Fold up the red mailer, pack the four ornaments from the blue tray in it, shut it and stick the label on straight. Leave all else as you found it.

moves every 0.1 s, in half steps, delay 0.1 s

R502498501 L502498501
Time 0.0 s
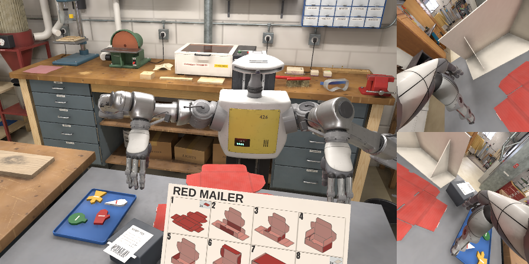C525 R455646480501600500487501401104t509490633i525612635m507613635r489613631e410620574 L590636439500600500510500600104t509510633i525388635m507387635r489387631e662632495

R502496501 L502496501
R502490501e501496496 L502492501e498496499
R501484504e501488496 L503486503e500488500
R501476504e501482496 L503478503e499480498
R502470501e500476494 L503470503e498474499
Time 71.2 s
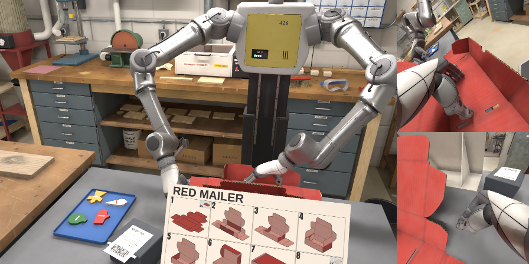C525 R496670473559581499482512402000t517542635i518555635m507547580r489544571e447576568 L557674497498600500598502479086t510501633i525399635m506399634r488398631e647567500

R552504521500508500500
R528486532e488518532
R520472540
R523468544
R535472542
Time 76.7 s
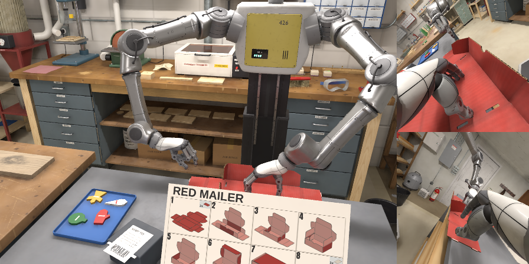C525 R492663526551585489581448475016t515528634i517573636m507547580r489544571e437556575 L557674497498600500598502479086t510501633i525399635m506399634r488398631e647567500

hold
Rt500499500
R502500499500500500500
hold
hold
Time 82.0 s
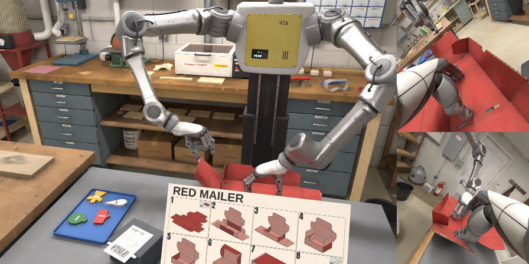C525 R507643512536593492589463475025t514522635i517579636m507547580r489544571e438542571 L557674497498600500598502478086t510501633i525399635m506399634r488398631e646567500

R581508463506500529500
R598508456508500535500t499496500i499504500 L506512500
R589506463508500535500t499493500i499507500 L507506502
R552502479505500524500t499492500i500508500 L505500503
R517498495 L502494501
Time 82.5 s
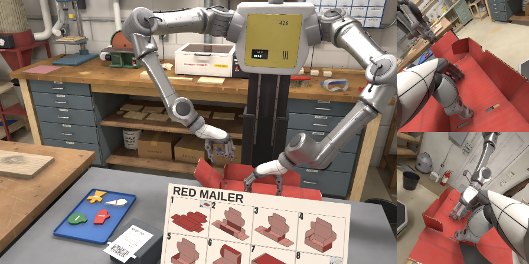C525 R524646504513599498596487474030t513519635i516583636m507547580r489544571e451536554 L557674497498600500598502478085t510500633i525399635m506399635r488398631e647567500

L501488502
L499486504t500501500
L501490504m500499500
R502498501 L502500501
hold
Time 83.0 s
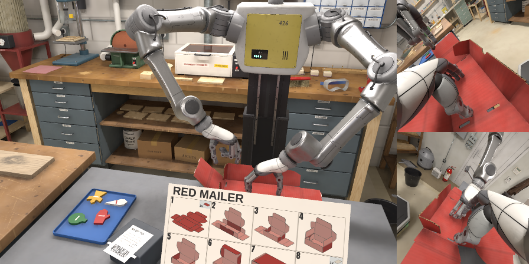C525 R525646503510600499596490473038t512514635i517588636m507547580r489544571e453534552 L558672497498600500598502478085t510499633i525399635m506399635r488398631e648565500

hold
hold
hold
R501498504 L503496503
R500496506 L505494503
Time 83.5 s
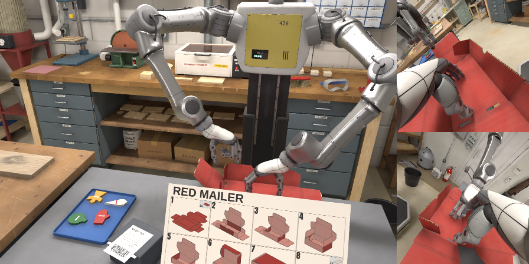C525 R526646503510600499596490474038t512514635i517588636m507547580r489544571e453534552 L558673496498600500597502478085t510499633i525399635m506398635r488398631e648566500

hold
L502498501
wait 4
R501498504
hold
hold
hold
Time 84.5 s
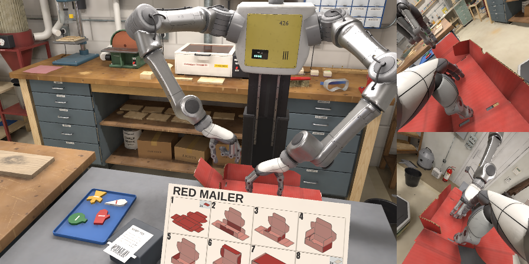C525 R525645504510599499596490474038t512514635i517588636m507547580r489544571e453534552 L558672496498600500597502478085t510499633i525399635m506398635r488398631e648565500

L518460497
R505502503501500502500 L534426495500498500500
R532518495502500506500t500499500i500501500 L536426496502492499500
R559536488501500510500 L532446502508484498500
R567552486501500512500t500499500i500502500 L528466503512474497500
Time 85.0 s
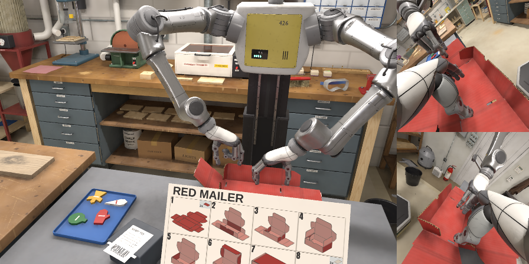C525 R528647503508600499596492473038t512513635i517588636m507547580r489544571e455535550 L563661496498600500598502481085t510499633i525399635m506398635r488398631e654554499

R561562487503500510500 L522478506513468496500
R544572494502500506500 L521482509513466496500
R525576499499500502500 L519484509513466494500
R511568503 L517484510513468494500
R503556503 L515486510513468496500
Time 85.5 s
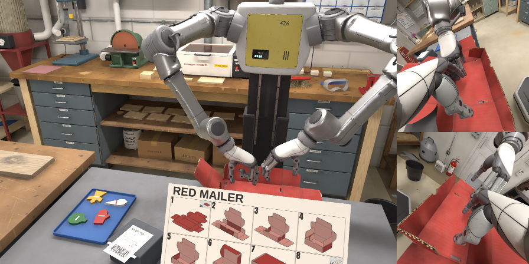C525 R541667500501600502597500474040t512512635i517590636m507547580r489544571e468550540 L571654497500599513599499513085t510499633i525399635m506398635r488398631e660545499

R499546502 L517484508513466496500
R501536502 L519484509513466496500
R501520502 L519484509512466497500
Rt500501500 L521488509512466497500t500501500i500499500r500499500
Rt500503500i500496500 L523496516511468503500t500502500i500498500m500499500r500498500
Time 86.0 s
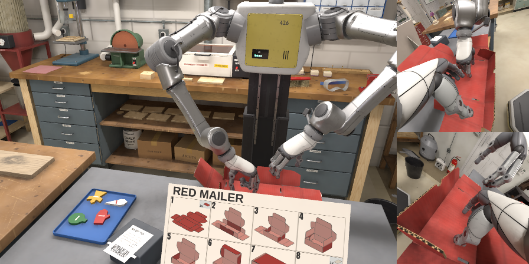C525 R542675500500600501596500474042t512510634i516590635m507547580r489544571e470559540 L576650500496597525589492544085t510500633i525399635m506398635r488398631e664540501

Rt500510499i500490499m500500497r500500497 L525502524510468507500t500501500i500499500
Rt501515499i501484499 L527504530510468512500t500502500i500498500m500497500r500497500
Rt501515499m500500496r500500497 L526504532510466512500t500501500i500499500m500499500r500499500e572550536
Rt501513499i501491499m500500497r500500497 L526506532510466512500t499503500i500497500m500497500r501497500e567552539
Rt500508500i500498500m500500497r500500497 L523506531508468514500t500501500i500499500m500499500r501499500e564556544
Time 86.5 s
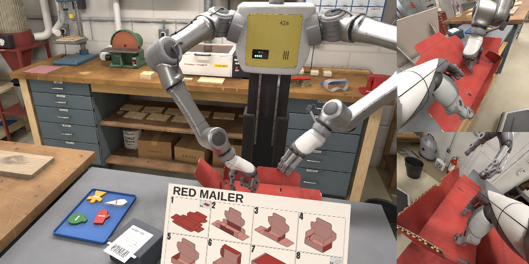C525 R542675500501600501596500474035t513514634i516582635m507547576r489544568e470559540 L582650507479593531572493569090t510502633i525396636m507396635r488395631e680548508

Rt500505500i500501500m500500497r500500497 L524506533508468514500t499503500i500497500m500497500r500497500e562558549
Rt500502500i500504500m500500497r500501497 L526506532510466512500t500501500i500499500m500499500r500499500
Rt500501500i500505500r500501499 L526506534510466512500t499503500i500497500m500496500r500496500
Rt500499501i500506501m500500501r500501501 L527506536508468514500t500501500i500499500m500499500r500499500
Rm500500502r500500503 L526506534508468514500t499503500i500497500m500496500r500497500
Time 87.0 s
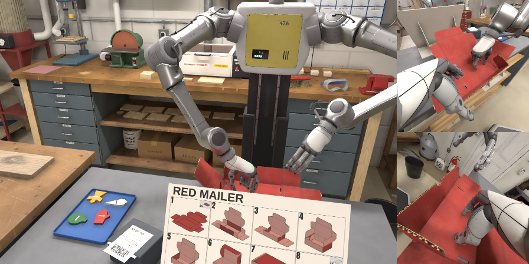C525 R542675500500600501596500474033t513515633i517581634m507547572r489545564e470559540 L589651515459587528547494588099t509506633i525391635m507392635r489391631e697562521

Rt500498500i500507501m500500503 L526508534510466512500t500501500i500499500m500499500r500499500
Rm500500503r500499503 L528510534510466512500t500503499i500497499m500496500r500496500
Rm500500503 L525510530508470512500e532534553
Rr500500502 L514506519505482509500t500502500m500498500
Rt499498501m500500502
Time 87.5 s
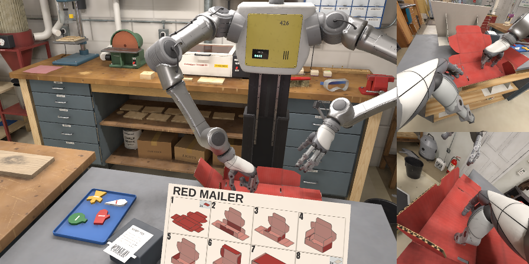C525 R542675500501600501596499474033t513515633i517582635m507547577r489544568e470559540 L596653523443579520521490597104t509510633i525388635m507387635r489387631e709573538

Rr500500501
Ri499508501r500500501
hold
Rm500500501
hold
L496500501
Rr500499501
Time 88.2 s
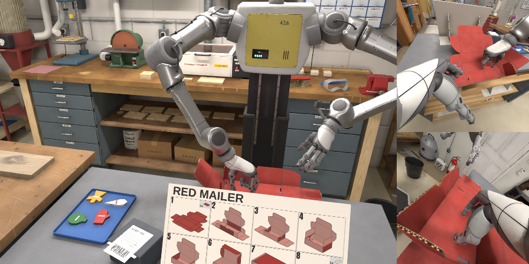C525 R542675500500600501596500474034t513515634i517582635m507547579r489544569e470559540 L596653523442579520520490597104t509510633i525387635m507387635r489387631e709574539

hold
hold
Li499500500m500501500
Li497500500m499516499r499508501
Li494500500m498543486r499540495
Li493500500m499557461r499562471
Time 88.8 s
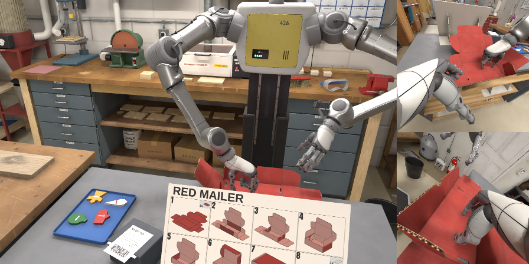C525 R542675500500600501596500474033t513515634i517582635m507547579r489543570e470559540 L596654523442579520520490597100t509510633i523387634m506400635r488394632e709575539

Li495501500m501543450r501555447
Lm501519464r498526452
Lr501506476
Lm501501495r502501493
Lr501499495
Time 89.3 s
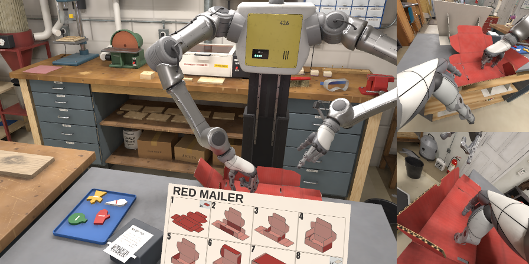C525 R542675500500600501596500474033t513515634i517582635m507547579r489543570e470559540 L596654523442579520520490597073t509510633i517388634m506453582r488458576e709575539

L498500501t501495501i500503501
L496502499t500495501
L494506500499498498500t500487503i500511503m500500498r500500497
L494506502t500499499i499502500m500499500r500500499
L494506502499500498500t500498499i499503499m500500501
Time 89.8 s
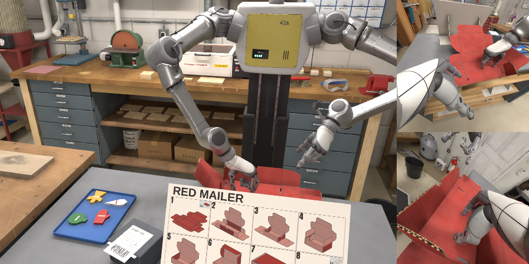C525 R542675500500600501596500474034t513515634i517582635m507547579r489543570e470559540 L595655523442579519519490598060t510501635i517396637m507453579r489457570e709576538

L494506502t501497498i500502498r500500501
L495504504t501493500i500506499
L497504503499500498500t501491500i500508500
L497506503t502490500i500509500
L496506501t502490500i500510500
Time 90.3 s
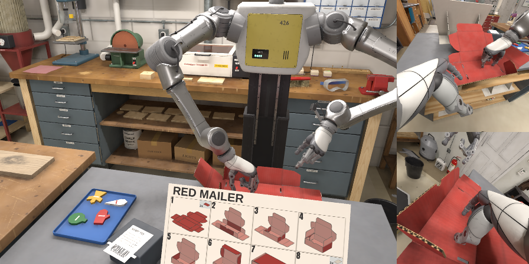C525 R542675500500600501596500474033t513515634i517582635m507547579r489543570e470559540 L594656523443580519519490598048t511493634i516404636m507453580r489457571e707577538

L496504499499500498500t502490500i500510500
L496504499t501491500i500510500
L496506501501500498500t500494499i501508499m500500499r500500499
L496506501t499503500i500501500m499500500r500500501
L494506502499502498500t500502500i500501500r500500501
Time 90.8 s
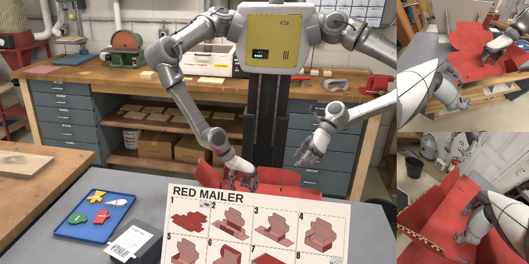C525 R542675500500600501596500474033t513515634i517582635m507547579r489543570e470559540 L593658524444581520519490598027t514480634i517419635m507453580r489457571e706579537

L494506502t500498500i499504500
L494506502499500498500t501492500i500509500
L494506502t502490500i500511500m501500500
L494506502t501496500i500505500
L494506502499500498500t501497500i500504500
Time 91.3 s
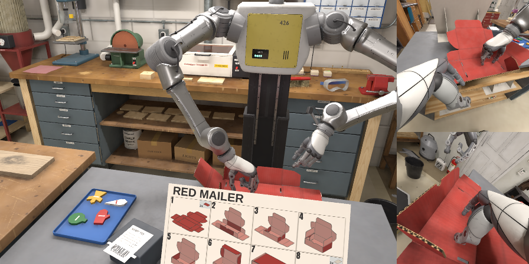C525 R542675500500600501596500474034t513515634i517582635m507547579r489543570e470559540 L592660524445581520520490597018t515474634i517428635m507453580r489457572e705580536

L496524495t500498500i500505500
L498554484t500497500e484530500
L500558471t500496500i500505500e483526499
L503534458t501496500i500502501e490508493
L499512446t501496500i499495503e488492480
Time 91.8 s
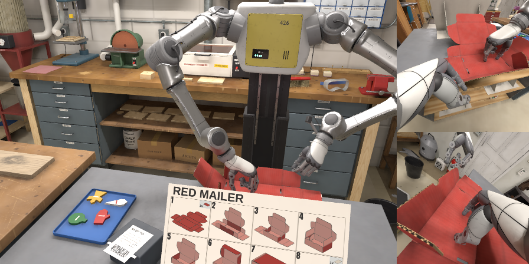C525 R542675500500600500596500474034t513515634i516583635m507547579r489543570e470559540 L592668521446582519520490597005t515471634i519445632m507453580r489457572e702585536

L490488443t501496500i499495503
L476478444t501496500i499493504
L461480449t501495501i499492505
L449490458t501494500i498491505
L438498470t501492500e446504455
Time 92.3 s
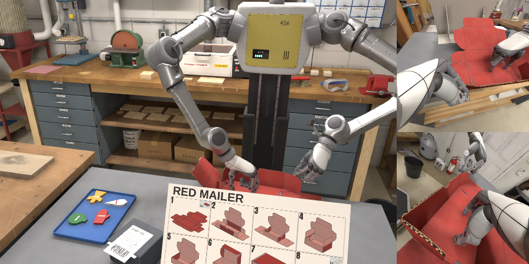C525 R542675499500600500596500473039t512511634i515585635m507547579r489543570e470559540 L589665507446582519519490598000t516467635i520454632m507453580r489457572e698581530

L442498477t501493500e447504459
L442500485t501494500e450512468
L439506498t501495499i500499500e447522475
L435514514t503480493i503515494m500500498r500500497e445532482
L442522531t504468487i505525487m500500496e452540493
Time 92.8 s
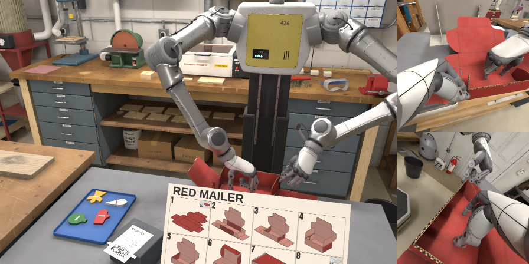C525 R542675500501600500596500473041t511507634i516582635m507547579r489543570e469559540 L574666501446582520520490597000t516464636i519450634m507453580r489457572e686583521

L455530546t505463483i506528483r500500497
L465526545t504466484i505524485m500500497r500500497
L478516527t504471488i504518489m500500497r500500497
L489498505t503475491i503512493m500500497r500500497
L503476489t502481494i501506497m500500497r500499497
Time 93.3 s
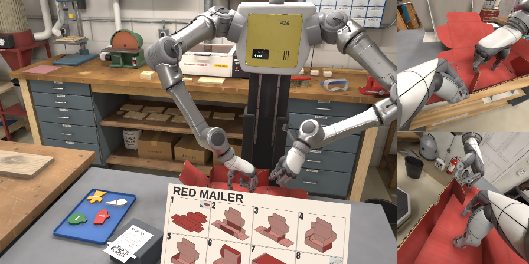C525 R541675500501600500597500474041t511506634i517579635m507547579r489543570e469559540 L567670509446582520520490597000t516462635i520456631m507453574r489456566e679591521

L511456478t501487497i500501500m500499498
L520446474t502486496i500499500m500499500r500499500e520446482
L523438477t501491497i499496501m500500502r500500502e522438481
L518424489t501491497m500500504r500500504e518436483
L510434497t502488497i500498501m500500504r500501503
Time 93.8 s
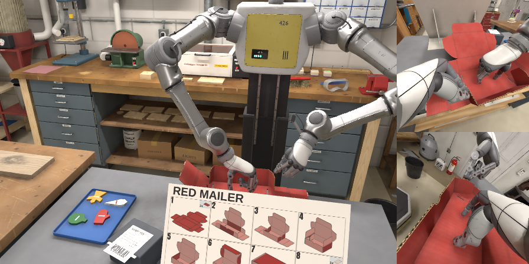C525 R541675500501600501597500474041t511507634i517580635m507547579r489543570e469559540 L571659503446582519520490598000t516463636i520453633m507453573r489455565e684580518

L504468501t502484496i500502500m500500502
Lt502484496m500500499r500500499
Lt502488497i500501500
L500500500t502478492i502511495m500500498r500499498
L500500500t503478491i503513494m500500498
Lt503477491i502514493m500500498r500499498
L502500499t503476491i503515493m500500498
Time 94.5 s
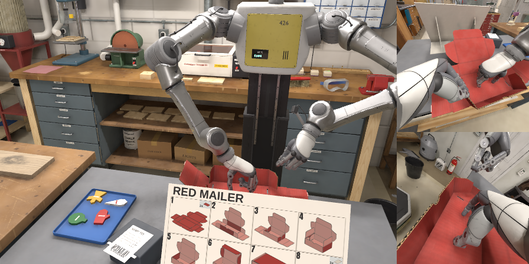C525 R541675500501600501597500474041t511507634i517580635m507547579r489543570e469559540 L572651503446582519520490598000t517461635i519451634m507453574r489455566e686574517

Lt503475490i503515492m500500498r500500498
L502500499t503474490i503517492
Lt503472489i503517491m500500498
Lt503472488i503519490r500499499
Lt502486495i501505498m500500501r500500501
Lt502480493i501510496
Lt502482494i501508496
Lt502482494i501510496
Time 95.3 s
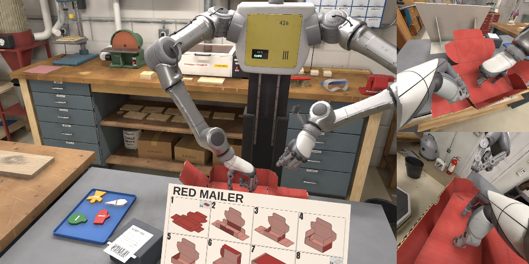C525 R541675500501600501597500474041t511507634i517580635m507547579r489543570e469559540 L572651503446582519520490598000t517461635i520451634m507453572r489455564e686574517

Lt503476491i502515493
Lt504466485i504526486m500500498r500499498
R504504505 L515504508500498500500t502483494i501510496m500500499r500500499
R502492506 L532512518500494500500t502484495i501507497
R477486500500498500500 L535522519500494500500t502484495i501506498m500500502r500501501
R443484495500496500500t500501500m500500501r500500501 L522530519500496500500t502483495r500500501
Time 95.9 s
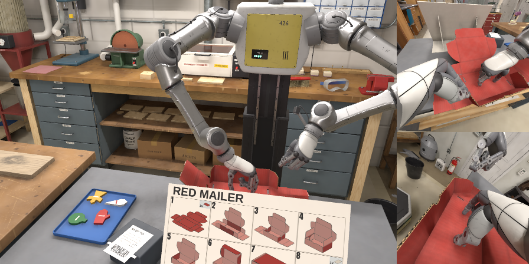C525 R541675500501600501597499474040t512511634i516588636m507547579r489543570e469559540 L576652504446582518518490598000t516461635i519451633m507453571r489455563e689575519

R439496496499494498500 L508536512t502484495r500500502e499526513
R455510496t500499500 L500542508t502486496i501506498m500500501e492528508
R477522498500498500500 L497544503t502488496i501505498e490530507
R494524500 L496544499t502488496m500500501e487532506
R501520502 L485528490t501488496m500500501r500501501e478524496
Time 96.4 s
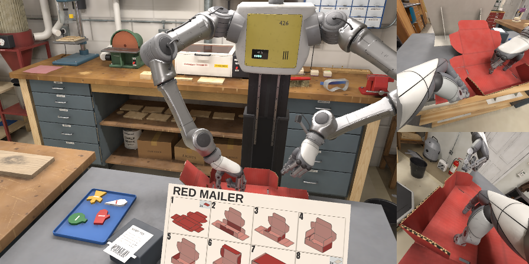C525 R530674498501600500597499477040t512512634i516589636m507547580r489543571e466556542 L578661507446582518516490598000t517460635i519450634m507453573r489455565e690582523

R499520502 L471510479t502484495i501507497e468510484
Rt500502500 L461498473t502483495i501508497e462502475
Ri501503500 L458498474t502483495r500499499e462502475
L459498478t502485495i501505498e461504478
Rt500502500 L460500482t501489496i500502499r500499500e462506482
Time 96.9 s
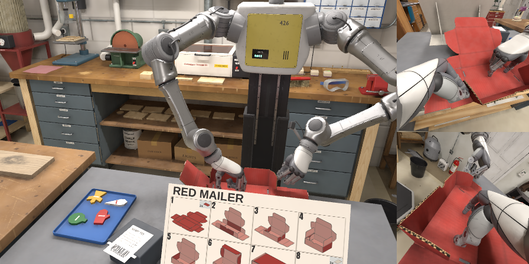C525 R530675498501600501597499477041t512510634i516588635m507547580r489543571e467556541 L572666502445582518516490598000t516461635i519451634m507453574r489456566e682586520

L459504489t501488496i500503499m500500501r500501501e460510484
Rt500502501 L456506498t502483494i501509496e459516487
Rt500503501 L467504501t502479493i502512495m500500499r500500499e471512492
Ri501503500 Lt502479492i502513494m500500498e487506497
R499520502 Lt502479493m500500497r500499498
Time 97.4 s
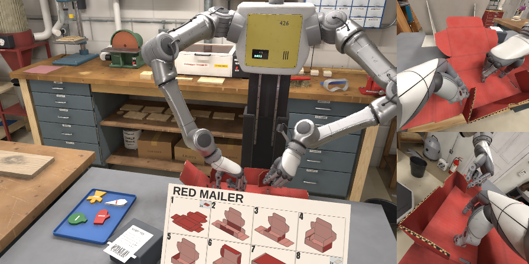C525 R530675498500600501597500477041t512511634i516589635m507547580r489543571e467556541 L560667499445582518516489598000t517460635i519450634m507453575r489456566e672588516

Lt502482494i499512495
Ri500502501 Lt503472488i500522488
Lt503476490i499518491m500500499r500500499
Rt500503501 Lt502484494i499511495
Lt502482493i501513494
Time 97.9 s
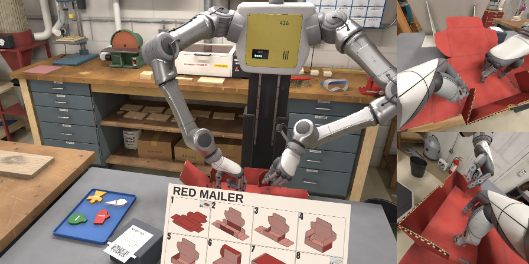C525 R530675498500600501597500477041t512511634i516589635m507547580r489543571e467556541 L560667499445582517516490598000t517458635i521449634m507453572r489455564e672588516

Rt500504500 Lt503476490i503519490
Lt504468485i502527485m500499499r500500499
Lt504469485i501526485m500499498r500499498
L493504504t504469485i505527485m500499498
Rt501504500i501503500 L477512515t504469485i505527485m500500498r500499498
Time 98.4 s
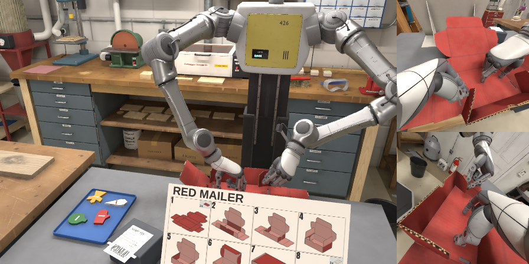C525 R530675498501600501597500477041t512512634i516590636m507547580r489543571e467556541 L560667499445582518516490598000t517458634i519448634m507452570r489455562e672588516

L468518528t504469485e469528502
Rt501505500i500503500 L471520537t504469485m500500499e471530506
L481518536t504469485e480526510
Rt501505500 L491510521t504469485e490516507
L504494499t504469485e501496498
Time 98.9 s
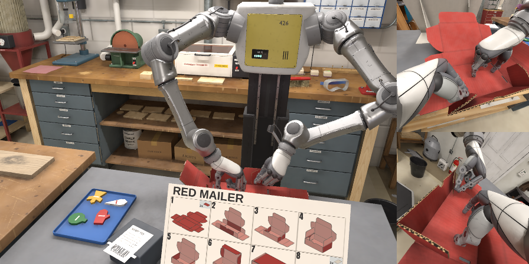C525 R530675498501600501597500477041t512512633i516590635m507547580r489543571e467556541 L554671507446582518516490598000t517458634i519448634m507451568r489454560e667595517

Rt501505500 L519470480t504469485e518470489
Rt501506500 L527448470t504469485e528450482
L528434474t504469485e530440479
L528430475500500500500t504469485e532438481
L536438471t504469485e536438488
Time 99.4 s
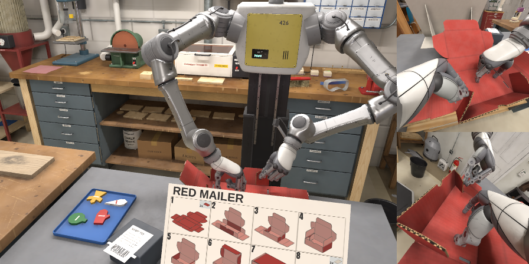C525 R530675498501600501597499477041t512512633i516591635m507547580r489543571e467556541 L558661502445582517516490598000t517458634i519448634m507451568r489454560e672586515

Rt501507500i500501500 L549454459t504469485e545440496
L565476442t504469485e552450508
L576496429t504469485e554460516
Rt501507501 L576508423t504469485e544470517
Rt501508501i500501501 L565518422t504469485e528482513
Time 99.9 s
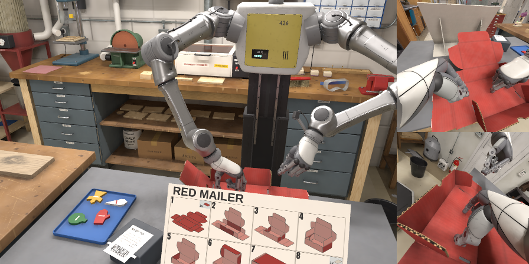C525 R530675498501600501597500477041t512512633i516591635m507547580r489543571e467556541 L573652489446582517516490598000t517458634i519448634m507451568r489454560e685572515

Ri500501501 L554528417t504469485e512496507
L536536415t504469485e494512500
L509546421t504469485e468532490
Rt502509499 L485556425t504469485e448544483
Ri500501500 L469564432t504469485e433556483
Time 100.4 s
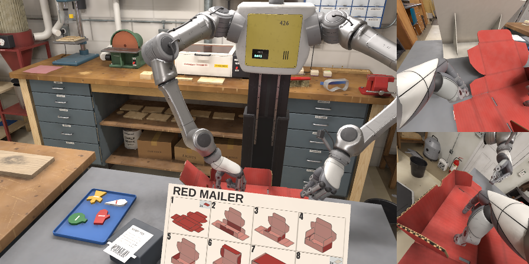C525 R530675498500600501597500477040t512512634i516590636m507547580r489543571e467556541 L585660467445582518516489598000t517458634i519448634m507451568r489454560e686572516

L468560445t504469485e434554487
L480534472t504469485
Lt504469485
Lt504469485
Lt504469485
